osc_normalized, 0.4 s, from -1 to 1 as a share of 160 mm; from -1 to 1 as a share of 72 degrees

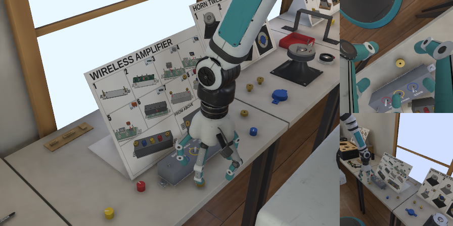R 386 14 899, 0 1 -100, 100 -1 0, 100, tips 0 -58 146, 55 -18 147, 34 47 147, -34 47 147, -55 -18 147. Base. Camera 16 549 1505, 55 -60 -58, -73 -68 0

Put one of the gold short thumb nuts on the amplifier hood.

[0.018, 0.001, -0.011, 0.000, 0.003, 0.000, -0.27, 0.000, 0.000, 0.000, 0.000, 0.000, 0.000, 0.000, 0.000, 0.000, 0.000, 0.000, 0.000, 0.000, 0.000, 0.000, 0.016, 0.000, 0.000]
